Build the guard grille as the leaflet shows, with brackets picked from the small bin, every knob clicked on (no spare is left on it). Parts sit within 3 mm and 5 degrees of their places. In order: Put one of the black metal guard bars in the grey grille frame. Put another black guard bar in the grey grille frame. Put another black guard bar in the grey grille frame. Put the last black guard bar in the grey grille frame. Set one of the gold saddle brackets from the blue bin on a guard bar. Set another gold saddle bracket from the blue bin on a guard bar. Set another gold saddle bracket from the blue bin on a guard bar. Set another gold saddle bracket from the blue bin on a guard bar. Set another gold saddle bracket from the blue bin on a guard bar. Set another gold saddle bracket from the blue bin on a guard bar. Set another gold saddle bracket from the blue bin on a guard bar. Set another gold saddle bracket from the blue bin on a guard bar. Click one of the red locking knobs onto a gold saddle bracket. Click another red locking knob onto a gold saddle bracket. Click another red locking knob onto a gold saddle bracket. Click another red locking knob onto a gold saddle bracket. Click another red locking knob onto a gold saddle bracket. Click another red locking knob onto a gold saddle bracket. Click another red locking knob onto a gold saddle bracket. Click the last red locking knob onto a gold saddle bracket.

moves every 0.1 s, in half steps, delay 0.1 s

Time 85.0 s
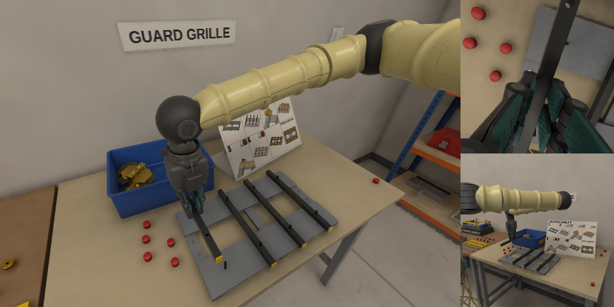C536 R481606333500600500587500549015e588521382

R535560491
R519550497
R507534500e503516498
R502520499
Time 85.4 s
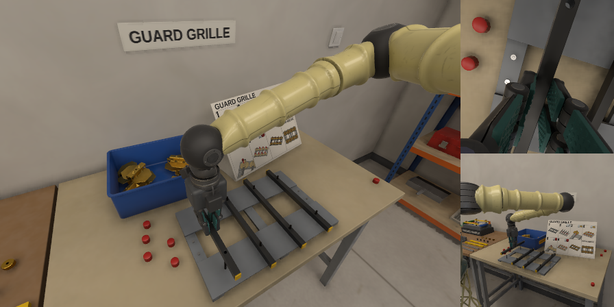C536 R486616332500600500587500549015e590524382

R501510497
hold
hold
R500496500
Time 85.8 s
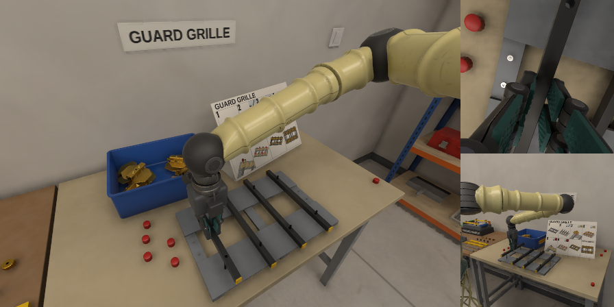C536 R487619332500600500587500549015e590524382

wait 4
R499500498
R498500497
R498502497
R499504498
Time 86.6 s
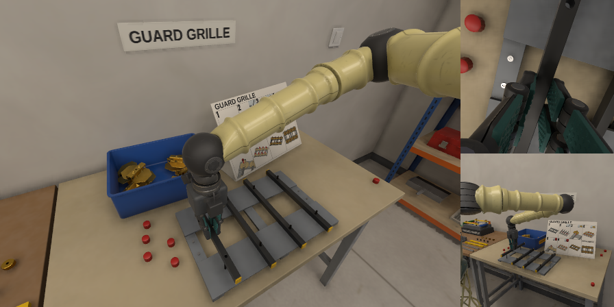C536 R486619332500600500587500549015e590525382

R500506500
R500506500
R497508499
R497510499
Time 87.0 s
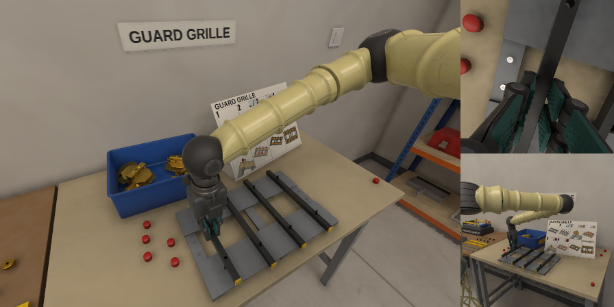C536 R486621332500600500587500549015e589525382

R500510500
R500508500
R499508498
R499508498
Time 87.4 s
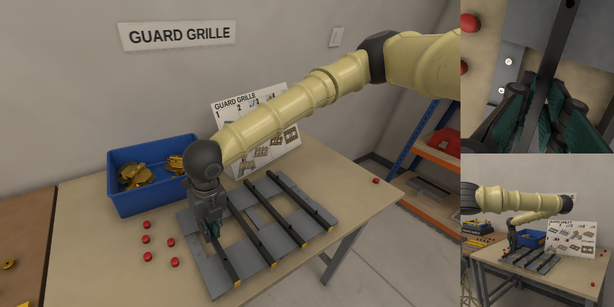C536 R486623332500600500587500549015e588526381

R501510497
R501510497
R501508497
R502508499
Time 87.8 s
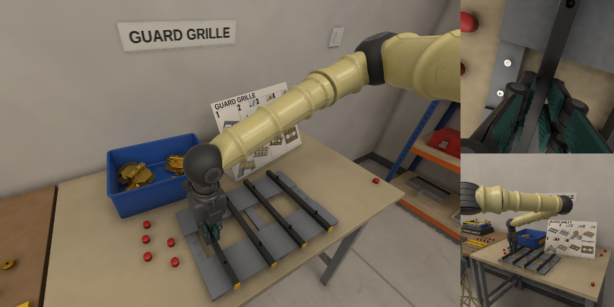C536 R486626332500600500587500549015e588527381

R502510499
R499508498
R499506498
R501504497
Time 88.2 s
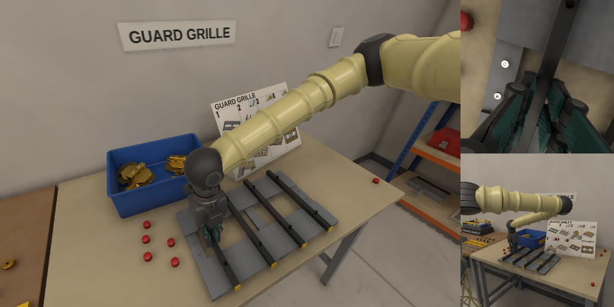C536 R486628332500600500587500549015e587527381

R502504499
R500502500
R500504500
hold
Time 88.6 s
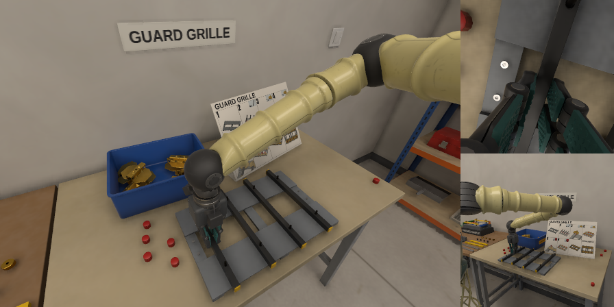C536 R486628332500600500587500549015e587527381

R500498500
hold
hold
hold
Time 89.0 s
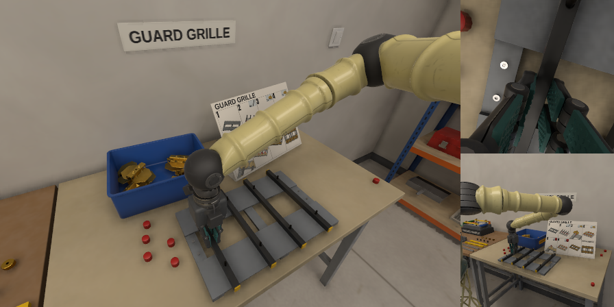C536 R486628332500600500587500549015e587527381

hold
hold
R499500498500500500525
hold
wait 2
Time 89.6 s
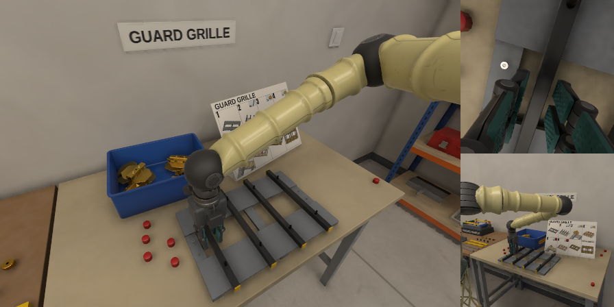C536 R486629332500600500587500549040e587527381

hold
hold
R502492499
R502482499501500502504
R499462498
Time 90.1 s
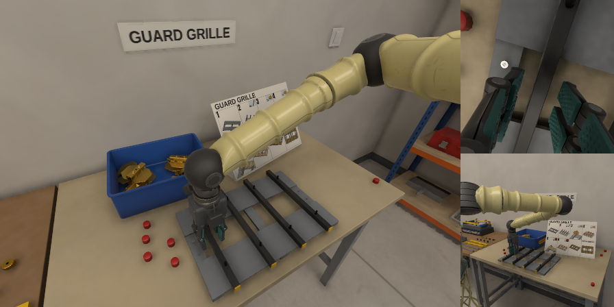C536 R486627332499600500587501549043e588527381

R498444497500500500505
R496426498
R495418503501500497508
R487418516
